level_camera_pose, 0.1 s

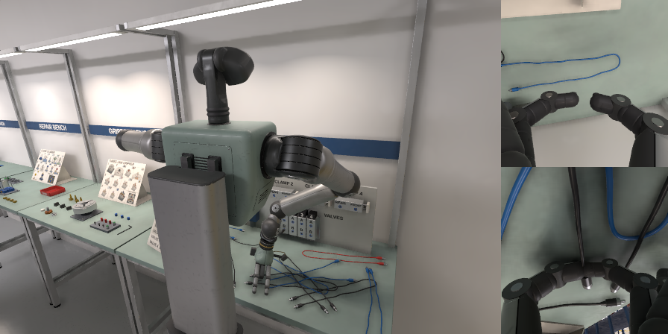R -6 794 948, -25 96 -7, 4 -6 -100, 0, tips 0 -8 126, 23 100 131, 0 3 127, -23 93 137. L -343 590 1381, 5 100 4, -67 0 75, 11, tips 0 15 129, 23 -101 130, 0 -14 131, -23 -101 130. Base. Camera 793, -2 31 95, 100 5 0
R498699487475596493504494400000t500500500i500500500m500500500r500500500 L414648595505600504433500575011t500500500i500500500m500500500r500500500 B500500500

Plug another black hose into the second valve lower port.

R499699487474596494504495400000t500509496i500494504m500486492r500493504 Lt500501500i500498499r500498499
